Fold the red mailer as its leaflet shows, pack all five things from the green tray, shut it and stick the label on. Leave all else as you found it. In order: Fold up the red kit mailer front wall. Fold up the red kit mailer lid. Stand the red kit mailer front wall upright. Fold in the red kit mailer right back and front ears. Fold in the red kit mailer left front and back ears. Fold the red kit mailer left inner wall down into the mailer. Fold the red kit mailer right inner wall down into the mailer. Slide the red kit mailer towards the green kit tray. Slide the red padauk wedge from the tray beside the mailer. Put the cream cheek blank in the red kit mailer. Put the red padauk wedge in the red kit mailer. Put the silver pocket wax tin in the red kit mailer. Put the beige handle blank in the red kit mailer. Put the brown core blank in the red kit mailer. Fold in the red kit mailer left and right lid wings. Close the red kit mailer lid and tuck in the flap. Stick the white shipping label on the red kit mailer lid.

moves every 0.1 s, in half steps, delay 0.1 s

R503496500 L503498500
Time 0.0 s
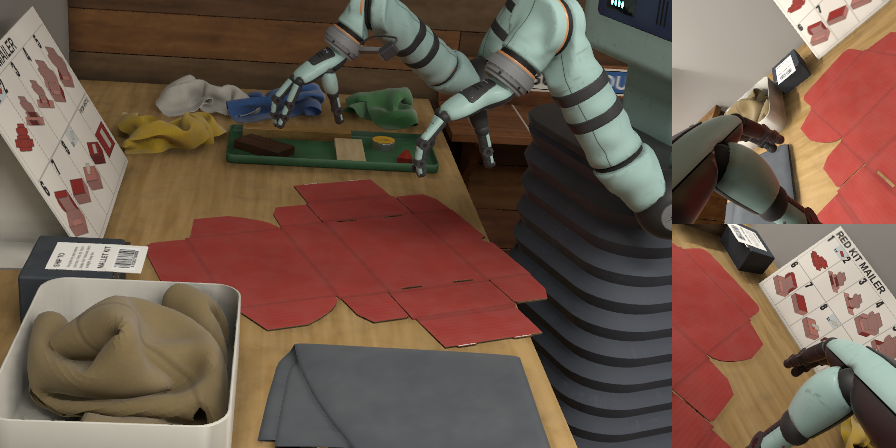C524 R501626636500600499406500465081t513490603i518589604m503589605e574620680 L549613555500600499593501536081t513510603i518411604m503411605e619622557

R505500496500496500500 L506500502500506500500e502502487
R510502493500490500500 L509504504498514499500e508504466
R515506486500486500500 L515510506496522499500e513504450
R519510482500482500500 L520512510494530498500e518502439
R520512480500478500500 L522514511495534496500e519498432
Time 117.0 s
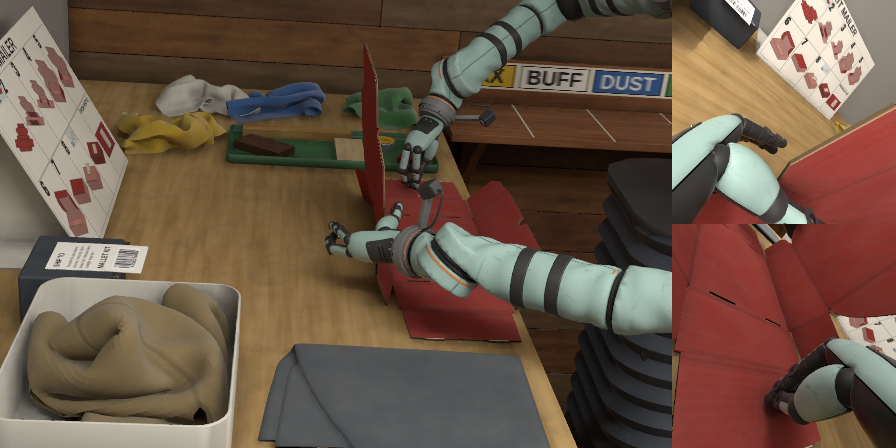C524 R547659660492599490438487422000t511541602i517537603m504539603e615587721 L523639567495502600591459506079t513508604i518418606m503414605e612622493

L517484428490502503500
L534476448480504507500i500497498m500503500
L546474475470506507500t500495501i500495499m500501500
L552474497467506508500t500497501i500493498
L551472508466506509500t500493501i500497499
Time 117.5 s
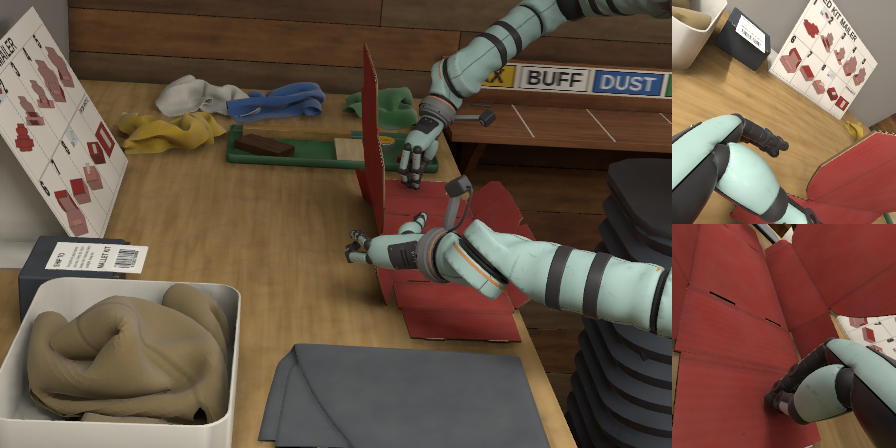C524 R547659660492599490438487422000t511541602i517537603m504539603e615587721 L530635552497517599593464509077t513509604i517420607m504419605e619614480

L552472514466506509500i500500499
L551472516467508508500i500500499
L552474517467508508500i500498499
L551476518466506509500
L549478524466506509500i500495499
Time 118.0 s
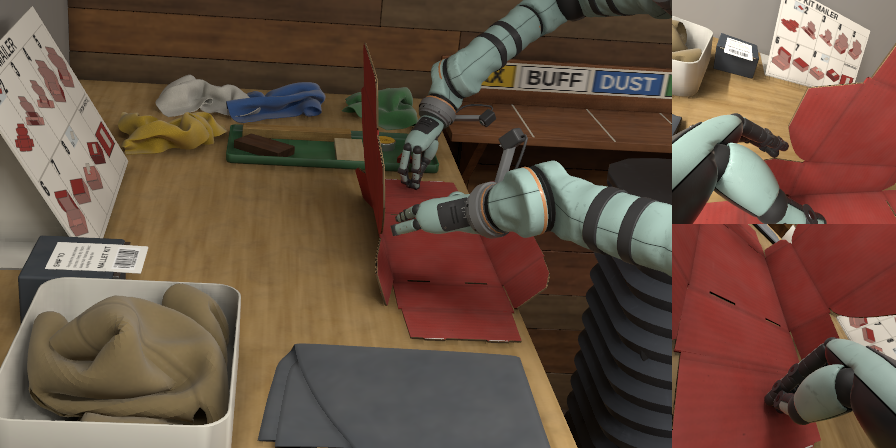C524 R547659660492599490438487422000t511541602i517537603m504539603e615587721 L545629554499547588596476514070t513502605i517421607m504419605e622598469

L546486535466506509500t500489501i500499500m500504500
L544496551466506509500t500501500i501495499m500501500
L542504567467506508500i501499499
L542508577467506508500t500505499
L544510581466506509500i500501499m500499500
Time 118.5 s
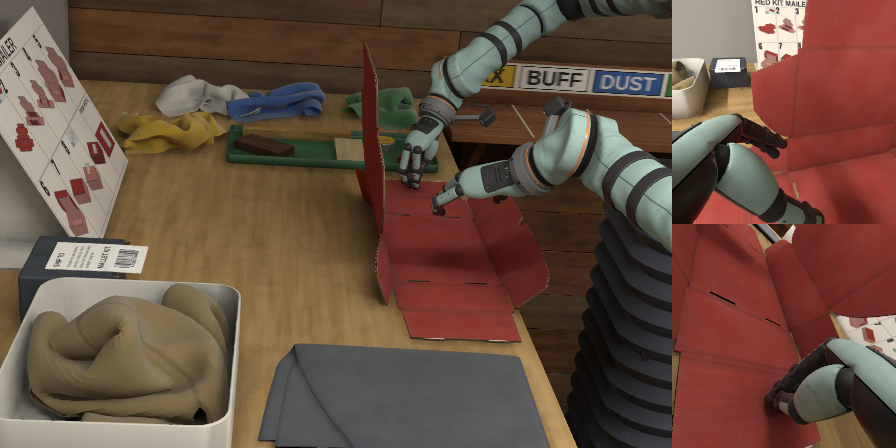C524 R547659660492599490438487422000t511541602i517537603m504539603e615587721 L557628565497573569598490515069t513500605i518418606m504420605e617603473

L544510581466506509500t500495501i500501501m500502500
L546508579464506508500t500501500i500501500m500499500
L546510579464506508500t500501500i500501500m500499500
L543516580466506509500i500499499
L538528576467506508500i500496498e477544618
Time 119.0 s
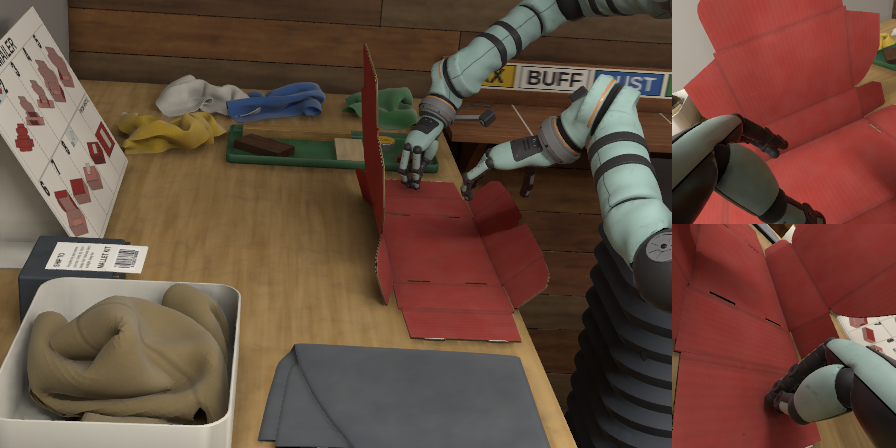C524 R547659660492599490438487422000t511541602i517537603m504539603e615587721 L570632586493590542599503511068t513501605i518421607m504419605e600618499

L534544565472504507500i500495498
L522564544485504504500i500496498e500516547
L512574524494502501500i500496498
L504560508i500496498e499498494
L502540501i500497498
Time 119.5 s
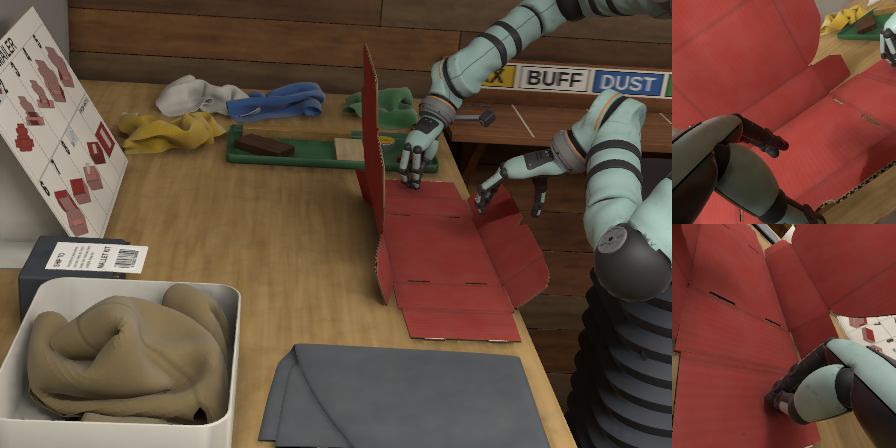C524 R547659660492599490438487422000t511541602i517537603m504539603e615587721 L577647600489596524599510507069t513502605i518421607m504419605e598626519

L500518500i500497498
Li500497498
Li500496498
Li500496498
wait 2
L501498498
hold
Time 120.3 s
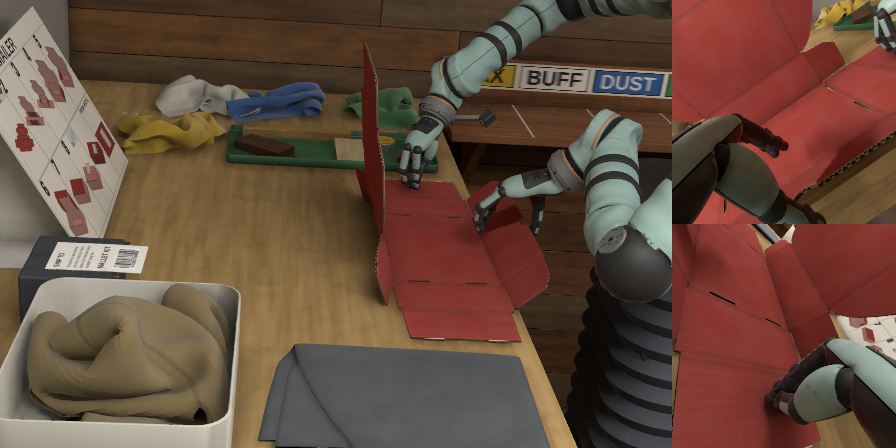C524 R547659660492599490438487422000t511541602i517537603m504539603e615587721 L578652600489596524599510506069t513502605i517421607m504419605e598625518

hold
L497498498i501495499m500501500
L495498496t500497500i500497499m500505500
L492496494i500498499
L490496493t500497500i500500499m500505500
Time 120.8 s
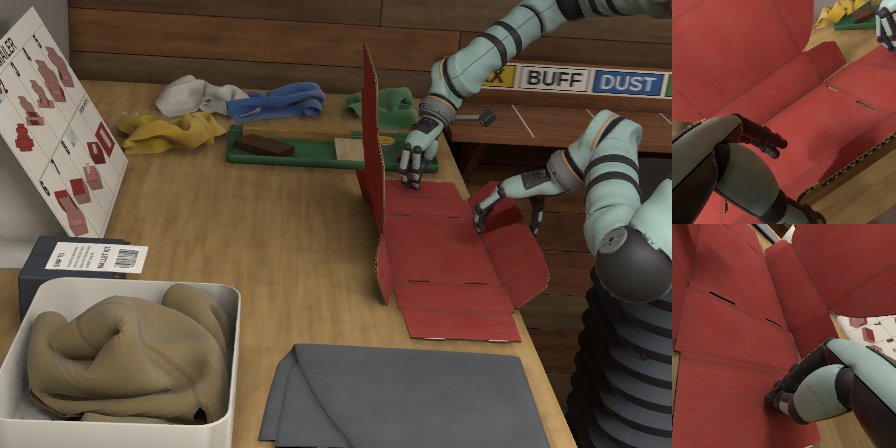C524 R547659660492599490438487422000t511541602i517537603m504539603e615587721 L577652600489596524599510506068t513500605i518418606m504422605e598625517

L490496493t500497500i500502499m500505500
L492496494t500497500i500503500m500505500
L492496494500500497500t500497500i500504500m500505500
L491494496t500497500i500504500m500505500e491490496
L490494497500500497500t500502500m500505500
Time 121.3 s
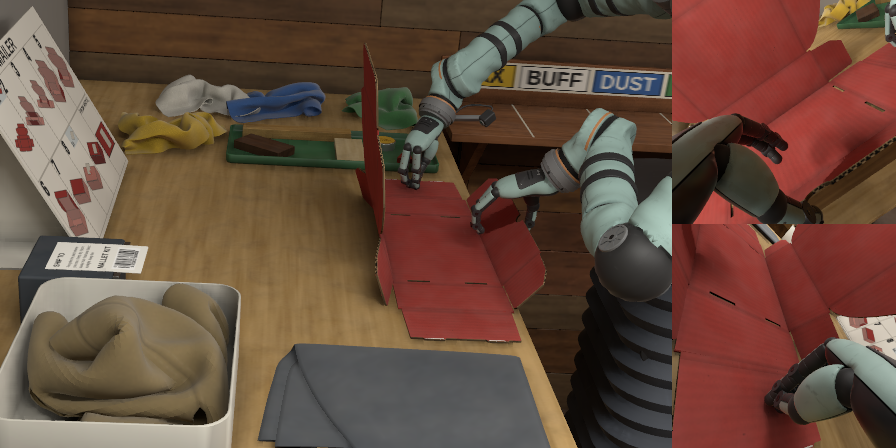C524 R547659660492599490438487422000t511541602i517537603m504539603e615587721 L575651598490596524599508506058t513496605i517422606m504429605e597623515

L491494498499500494500i500503500m500505500
L491492498500500493500i500504500m500505500
L491492498501500496500t499501500m500505500
L493492500500500497500t499501500i500504500m500505500
L496494499500500497500t499501500i500504500m500505500
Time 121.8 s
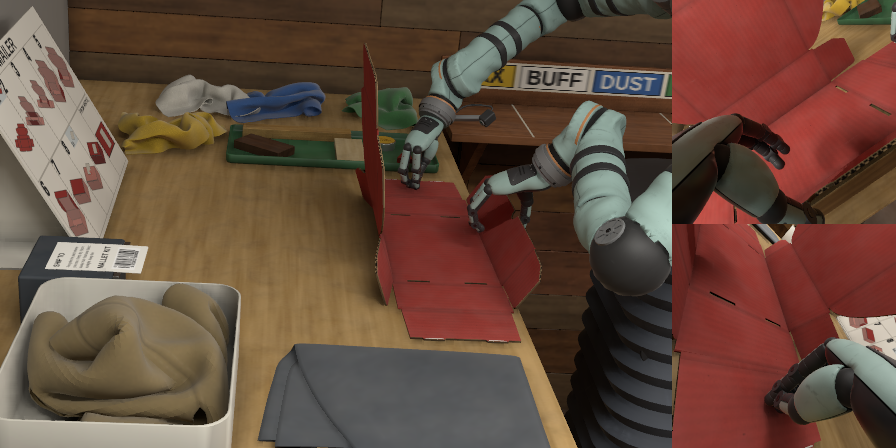C524 R547659660492599490438487422000t511541602i517537603m504539603e615587721 L573650597494597524600504506054t513499605i517427606m504437605e595621514

Lt500501500i500504500m500505500
L498498499t500501500i500504500m500505500
Lt500501500i500504500m500505500
Lt500501500i500505500m500505500
Lt500501500i500505500m500506500
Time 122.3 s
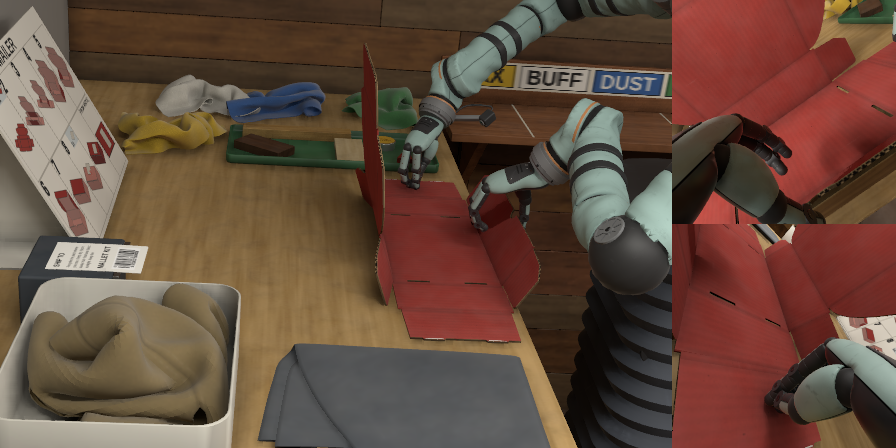C524 R547659660492599490438487422000t511541602i517537603m504539603e615587721 L572650597495597524600503506049t513501605i517434606m504445606e595621514

Lt500501500i500506500m500506500
Li500506500m500506500
Lt500501500i500506500m500506500
Li500506500m500506500
Li500506500m500505500
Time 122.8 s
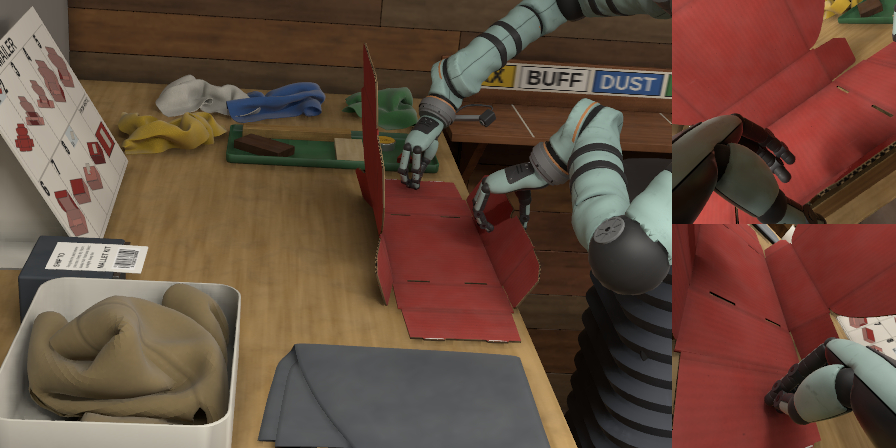C524 R547659660492599490438487422000t511541602i517537603m504539603e615587721 L572650597495597524600503506042t513503605i517442606m504454606e595621514

Lt500501500i500506500
Li500506500
Li500507500
Li500507500
Lt500501500i500507500
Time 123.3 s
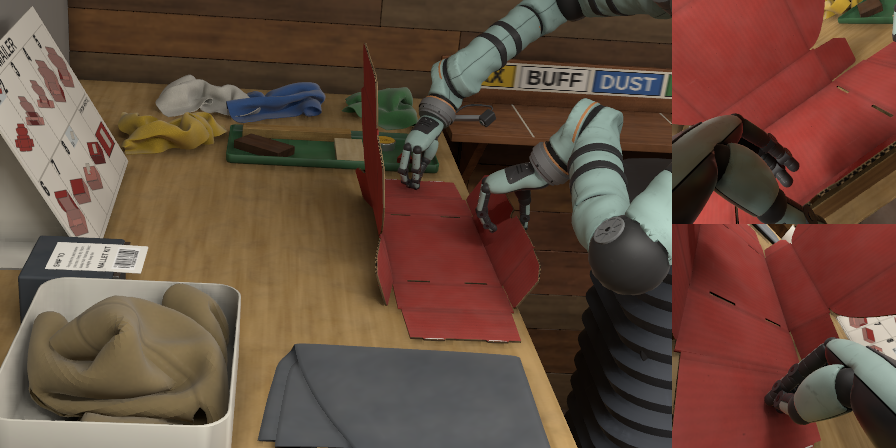C524 R547659660492599490438487422000t511541602i517537603m504539603e615587721 L572650597495597524600503506036t513504605i517452606m504458606e595621514

Lt500495501i500504498m500502499
Lt500499500i500501500m500501500
Lt500497500i500502500
Lt500498500i500502499m500501499
Lt501484501i499511495m500505497
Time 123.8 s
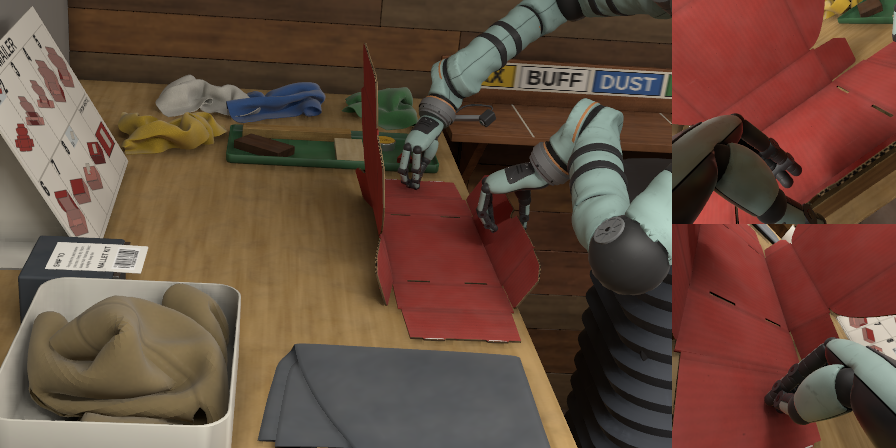C524 R547659660492599490438487422000t511541602i517537603m504539603e615587721 L572650597495597524600503506031t513501605i517457606m504459606e595621514

Lt501472499i499516491m501510494
Lt501470497i499516491m501509495
Lt501476496m501507497
Lt502477491i498509495
Lm501504499
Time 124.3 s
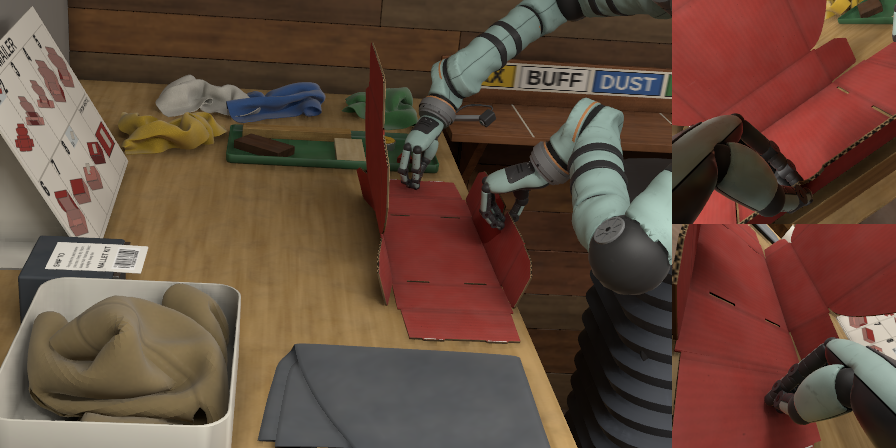C524 R547659660492599490438487422000t511541602i517537603m504539603e615587721 L572649597495597524600503506000t513480605i516471599m504468601e595621514

Li498510494m501505498
hold
hold
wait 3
L493498500502500494500
L486498499501500488500
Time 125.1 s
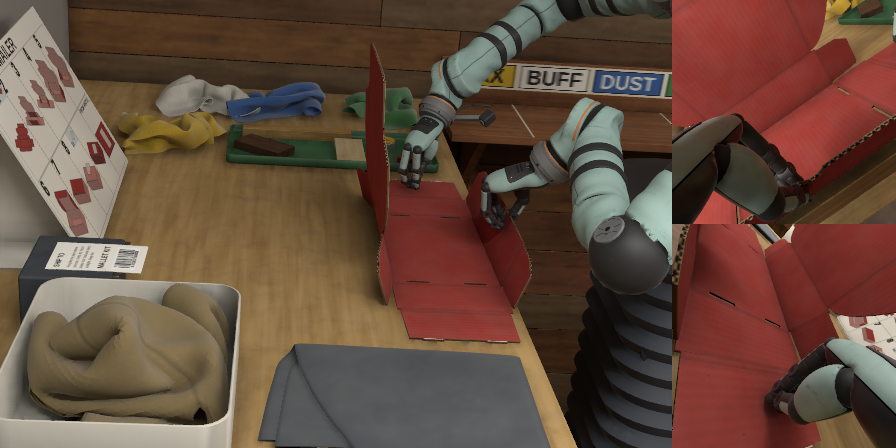C524 R547659660492599490438487422000t511541602i517537603m504539603e615587721 L572649597495597524600504506000t513480604i516472600m504468602e595621514

L477498500502500481500
L471498498502500477500
L470502497502500474500e479476494
L472506497500500473500
L472508497502500471500t503476492i498510493m500503497
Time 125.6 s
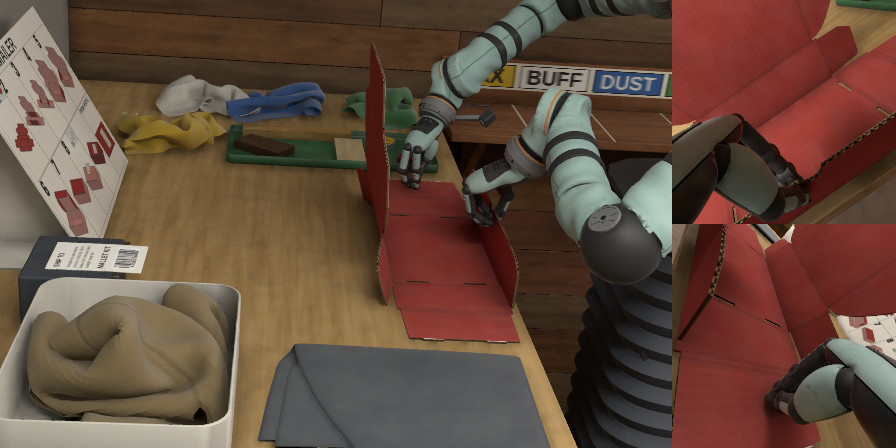C524 R547659660492599490438487422000t511541602i517537603m504539603e615587721 L567649597512596526599486506000t513480604i516472599m504470601e591617514

L474510498502500471500
L475512496502500471500
L475514496502500471500
L477518498502500471500
L478518499503498472500
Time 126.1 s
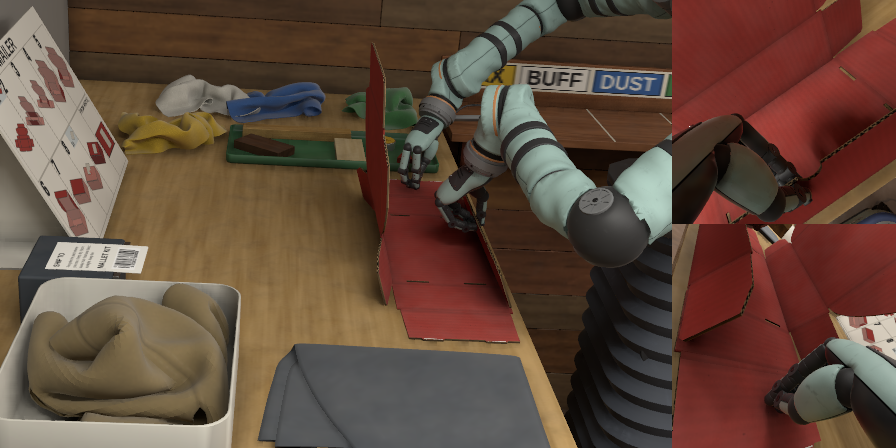C524 R547659660492599490438487422000t511541602i517537603m504539603e615587721 L561651597539588527591459506000t514480604i516471600m504470600e587613515

L480520497502498474500
L481520498502500474500
L486516499501500478500t502476492i498512491
L491512498500500487500
L496508499499500494500
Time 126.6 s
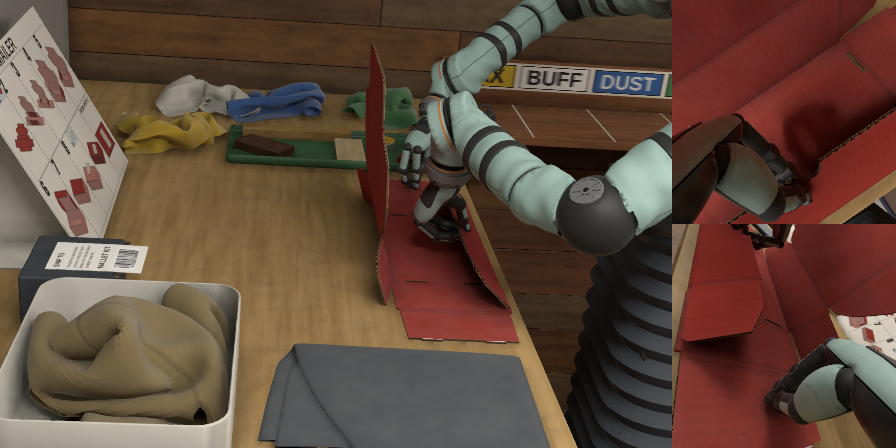C524 R547659660492599490438487422000t511541602i517537603m504539603e615587721 L557655597559575529577437505000t514481604i516471600m504470600e585611519

hold
hold
hold
hold
hold
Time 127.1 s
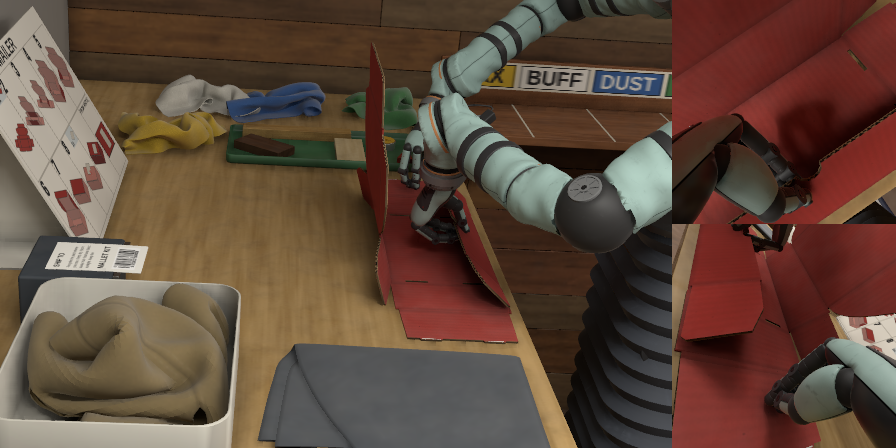C524 R547659660491599490438487422000t511541602i517537603m504539603e615587721 L557656597562573529575435504000t513481604i516472599m504470600e584611520

hold
hold
hold
hold
hold
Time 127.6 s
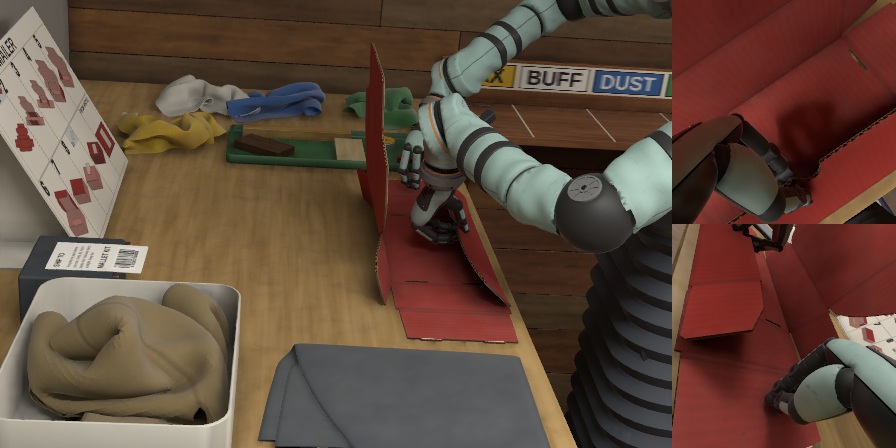C524 R547659660491599490438487422000t511541602i517537603m504539603e615587721 L557656597562573529576435504000t513481604i516472599m504470600e584611520

hold
hold
hold
Li498512491m500502499
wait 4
L503498500498500509500
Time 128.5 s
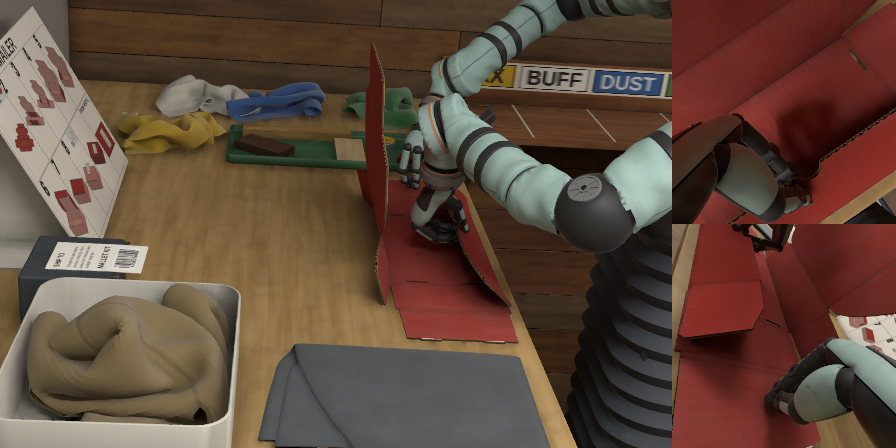C524 R547659660491599490438487422000t511541602i517537603m504539603e615587721 L557656597562573529576435504000t513481604i516472599m504470600e584611520

L507492500498500516500
L512488501498500523500i498513490
L514484501497500528500
L519482502497500530500
L520484503497500530500
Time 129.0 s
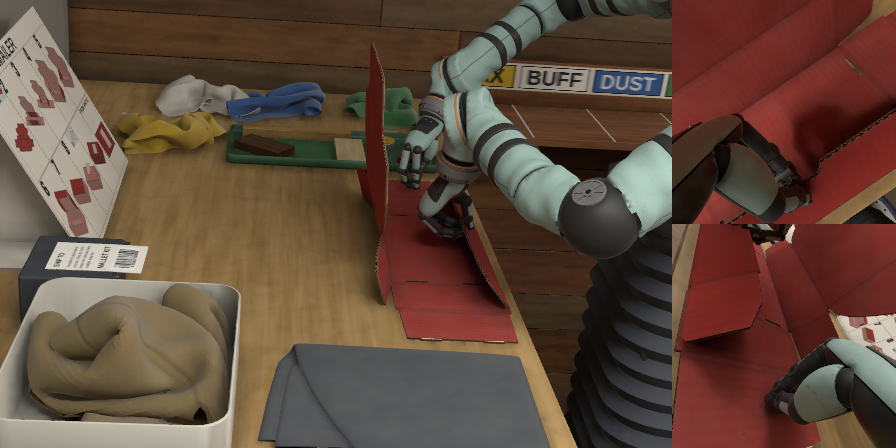C524 R547659660492599490438487422000t511541602i517537603m504539603e615587721 L559653597549582529585447505000t513481604i516471600m504470601e585611516

L522486501496500529500
L522486501497500528500
L522490501498500529500t502477493i498514489
L523492502497500530500
L526494502497500530500m501503497
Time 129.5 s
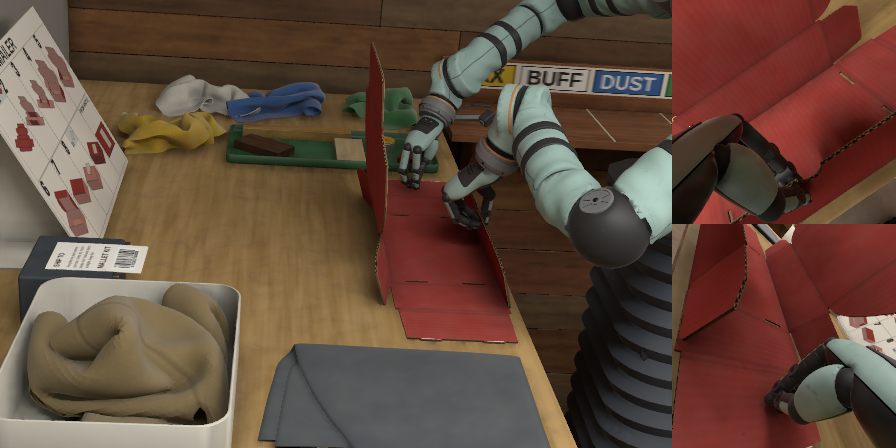C524 R547659660492599490438487422000t511541602i517537603m504539603e615587721 L563650597528592527595469506000t513481604i516472599m504470601e588613513

L526496502498500529500
L520498503499500522500
L514498501499500512500
Lm500502499
L503500500500500503500
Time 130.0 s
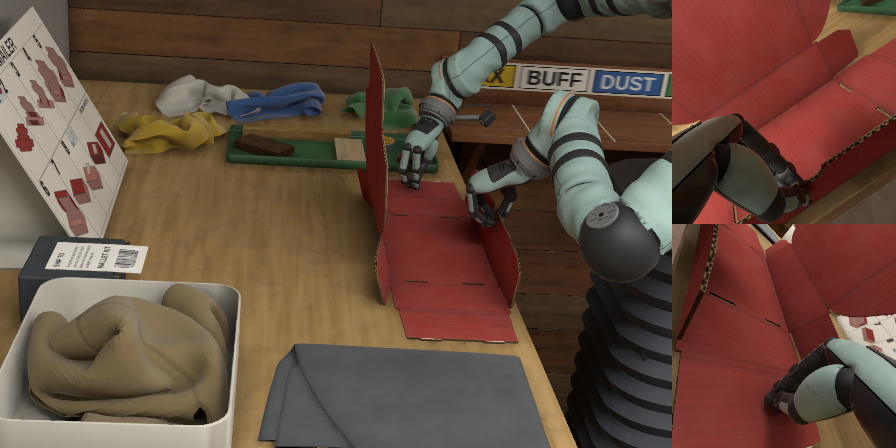C524 R547659660492599490438487422000t511541602i517537603m504539603e615587721 L569649597505597525600493507000t513481604i516472599m505470600e591617513

hold
hold
R503500500t505521488i498486492 Lt503477493m500503497
R503484500500502497500t504511494i499495497m500500499 L497502500
R492474497490512493500t502490501i500512501m500511501 L497502500
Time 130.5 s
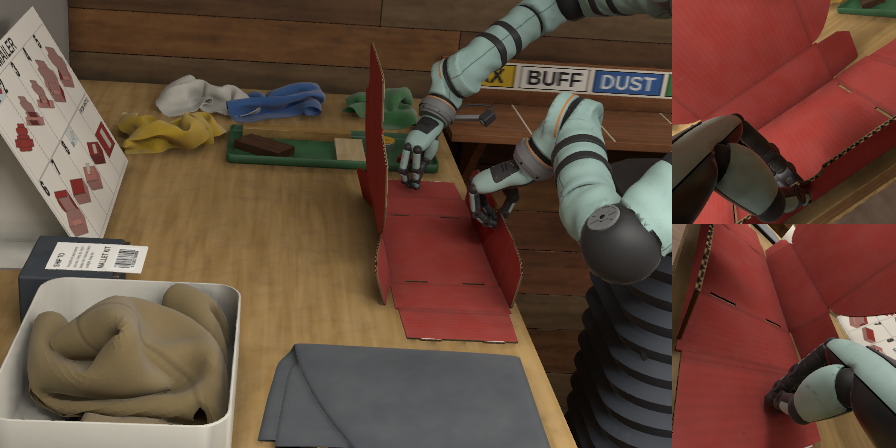C524 R547659660492599491438488422000t511541602i517537604m504539604e615586721 L569649597504597526600494506000t513481604i516473599m504470600e591617513

R485474496482520487500t501475503i501520502m500519502 L498502499
R480484497479522484500t502475504i501520502m500517502 L498504499
R478492496478524483500t501481503i500517501m500514501
R476496495478524483500t500492500m500508500 Lm500502500
R475498496479524484500
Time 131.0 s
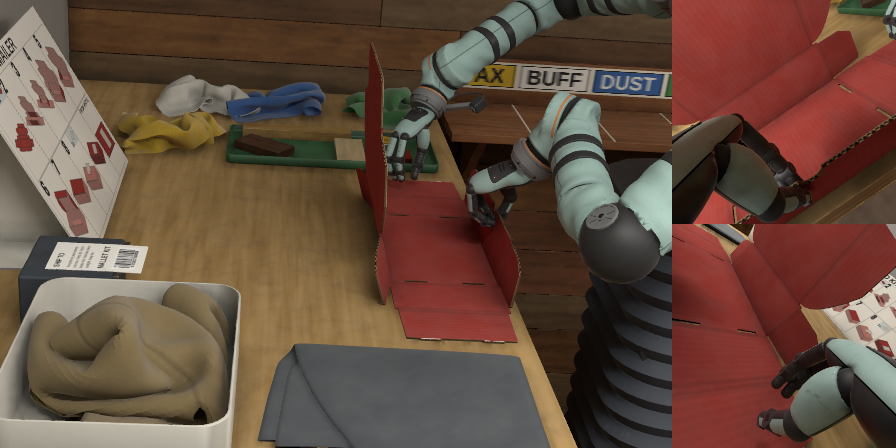C524 R543655660500598478426485434024t512521605i518557606m504557605e614586721 L568649597504597526600494506000t513481604i516473599m504471599e591617513

R477498498478524486500
R478498499478524486500t500499500 L500504500
R481498498479524484500e490510493
R480498497479524484500
R478498496479524484500
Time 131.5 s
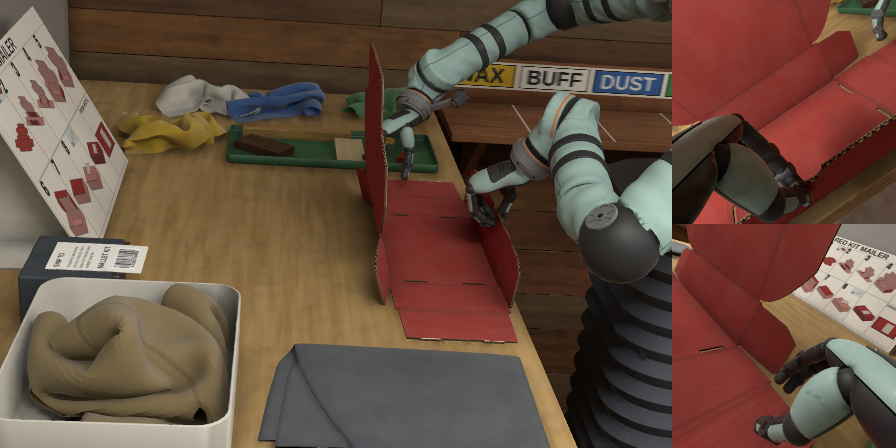C524 R537655659507590457411486456035t512516604i518564606m504563605e613591718 L568649597504597526600494506000t513481604i516473598m504471600e591617513

R481498496479522484500
R481498496478524483500
R481498496478524483500 Li498513489m501502498
R480500490479524484500
R480504483481522486500
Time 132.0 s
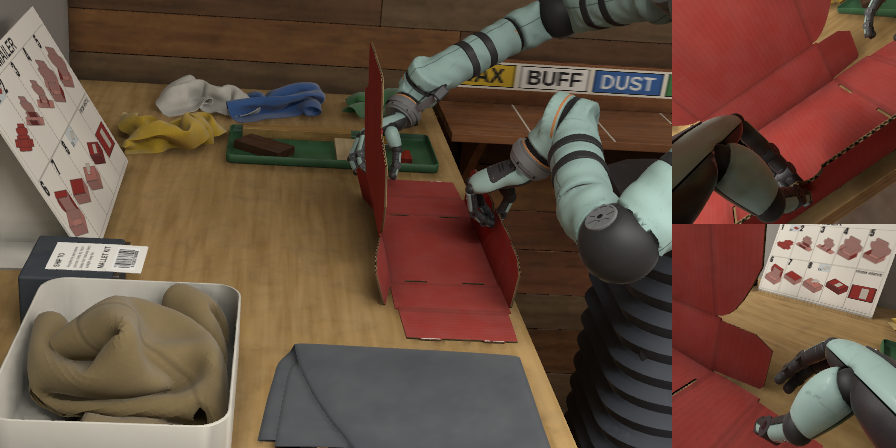C524 R531655657509576436402496482036t512515604i518564606m504563605e611594716 L568649597504597526600494506000t513481604i516473598m504471600e591617513

R486508465484518488500 Lt503476493m500501499
R492512451489514492500
R496510455
R500506470
R502502484 L500504500499500502500
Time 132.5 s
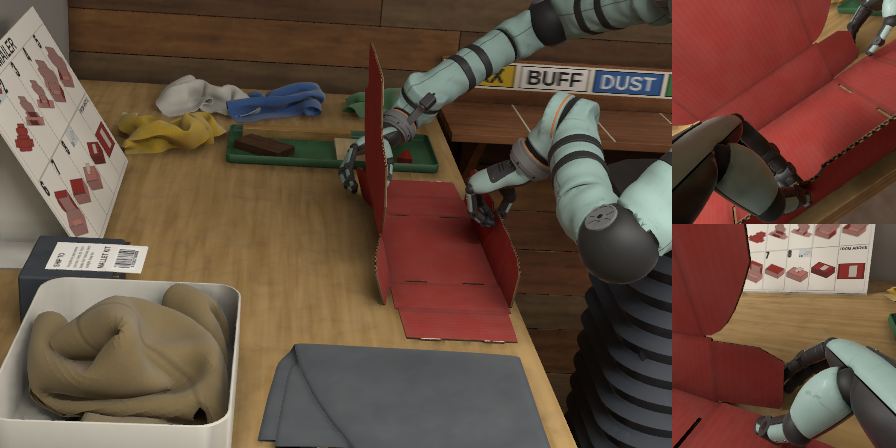C524 R527657648506566425400504496036t512515604i518564606m504563605e606597712 L568649597504597526600494506000t513481604i516473598m505471599e591617513

R502500494
hold
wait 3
R500498497
hold
R500496497
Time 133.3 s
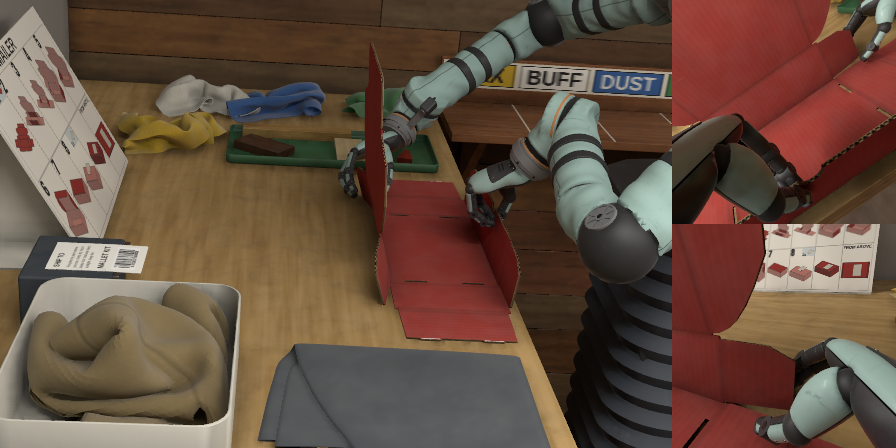C524 R527658646506566425400504496036t512515604i518564606m504563605e605597711 L568649597504597525600494506000t513482604i516473598m505471599e591617513

hold
hold
hold
R507498500
R514498501
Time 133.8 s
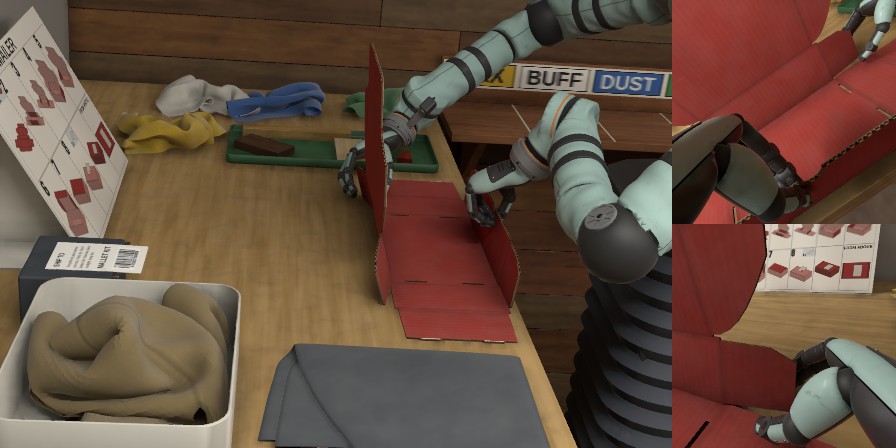C524 R527658646505566425400504496036t512515604i518564606m504563605e605597711 L568649597504597525600494506000t513482604i516474598m505471599e591617513

R520498500
R523498502
R524498505498500499500
R522498504498498499500
R523496502497496500500i500499500
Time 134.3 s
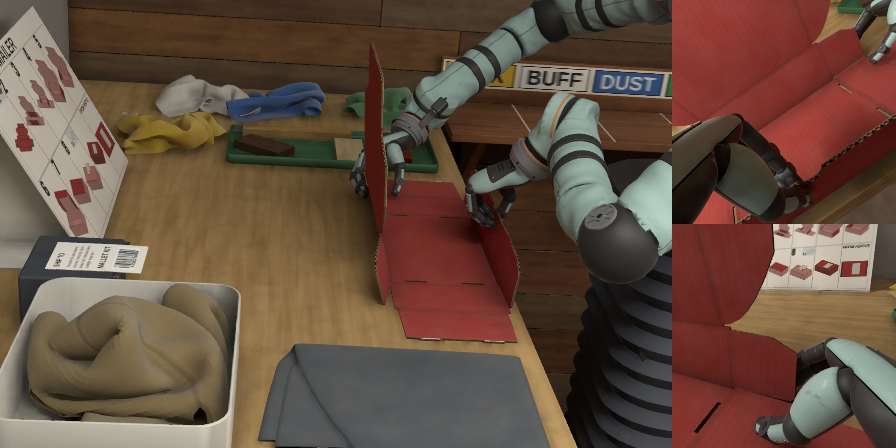C524 R533658647506566425400504496036t512515604i518564606m504563605e608596714 L568649597504597525600494506000t513482604i516473598m505471599e591617513

R524492501
R526494499497498500500
R525496496496496499500i500498499 Lt504475493i498514489m500501500
R525494494496496499500
R523496492496496499500i500497499e509500504
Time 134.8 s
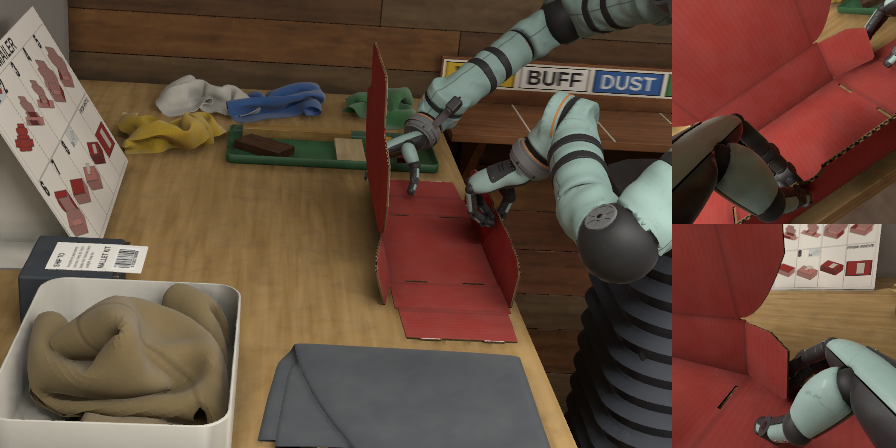C524 R539657647508564424400504493036t512515604i518565605m504564605e613597716 L568649597504597525600494506000t513482604i516474598m504471600e591617513

R523496490
R521496488497496500500
R517496488
R510498490498498499500i500497500
R505498494
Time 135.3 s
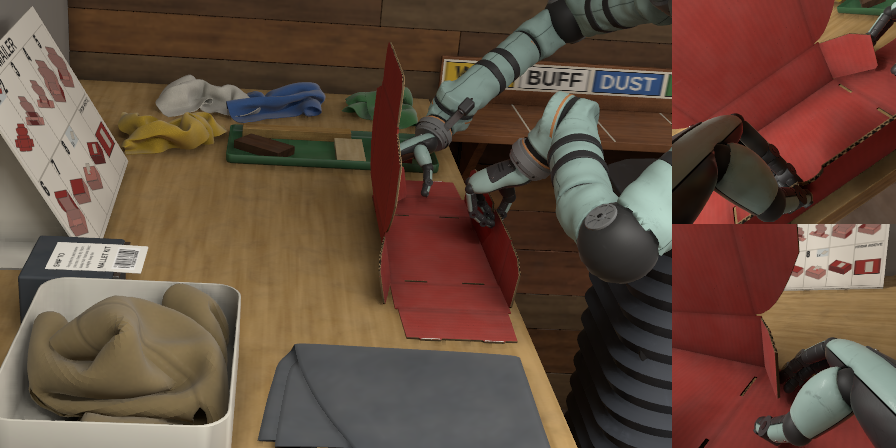C524 R544657644510562422401504490036t512515604i518564605m504564605e615596718 L568649597504597525600494506000t513482604i516474598m504471600e591617513

hold
hold
R506496495499498502500i501498500
R510496490497498500500
R515496484498496499500
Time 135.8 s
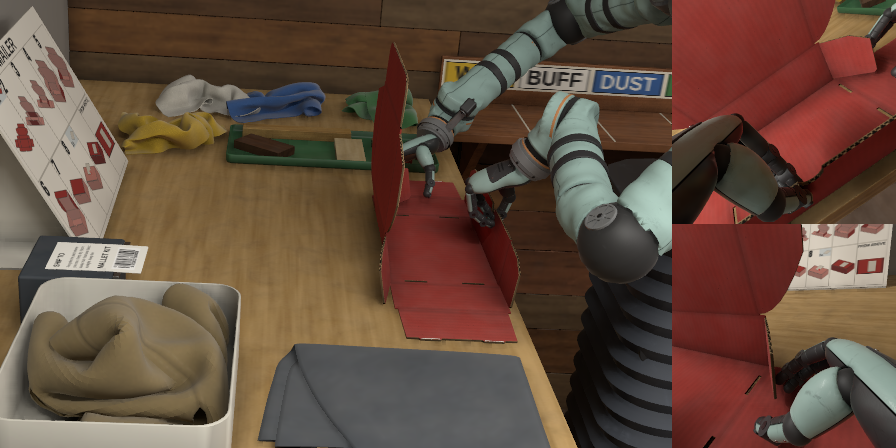C524 R545657643511561422401504489035t512515604i518562605m504564605e616597718 L568649597504597525600494506000t513482604i516474598m504471600e591617513

R517496478500494500500
R512494477500494500500i500499501
R509494474500494500500
R508496473500494500500i499500500
R505498474500492500500
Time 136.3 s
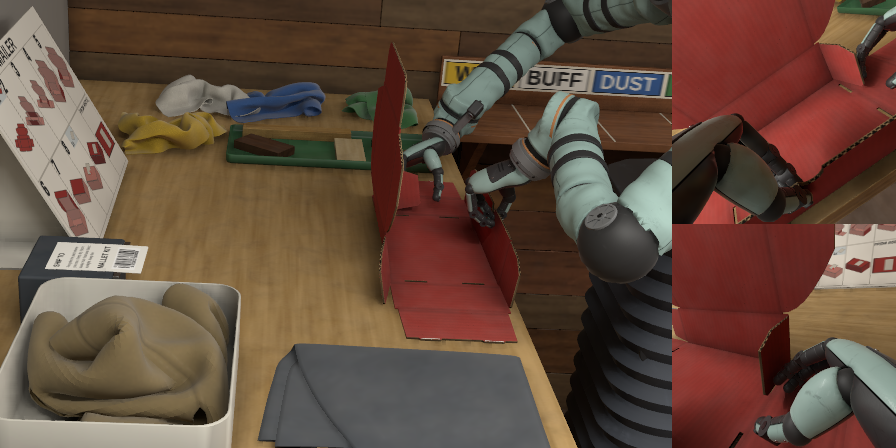C524 R548656638515561422401504484035t512515604i518562606m504564605e614596717 L568649597504597525600494506000t513482604i516474598m504471600e591617513

R500498473500492500500
R498498473500494500500i500501500
R496498472502494501500
R494498475502494501500
R493498480500494500500i501502500
